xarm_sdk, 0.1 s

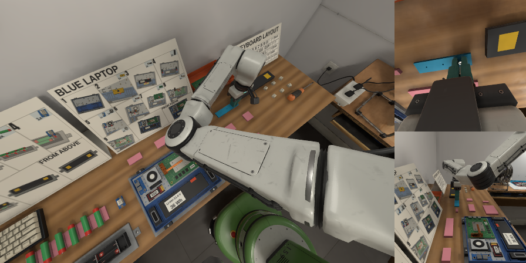R 691 -200 22, 0 0 -100, 0 -100 0, 7. Base. Head -35 68. Camera 489 162 569, 31 -22 -93, -57 -82 0
arm.set_servo_cartesian([691.1, -200.1, 22.1, -179.9, -0.3, 0.0])
arm.set_gripper_position(67)
base.move(0.0, 0.0, 0.0)
head.move(-35.0, 67.9)

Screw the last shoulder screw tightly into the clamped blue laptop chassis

arm.set_servo_cartesian([691.3, -200.1, 23.8, -179.9, -0.3, 0.0])
arm.set_gripper_position(2)
base.move(-0.1, -0.1, 0.0)
